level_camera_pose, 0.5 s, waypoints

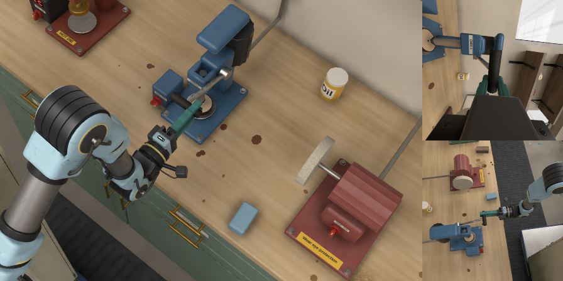R 41 1176 695, 62 -9 78, -5 -100 -7, 20. Camera 2298, 6 89 46, 100 -6 0
R510794424562491578495400493020

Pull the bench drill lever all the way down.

R514783429560522577514403517001
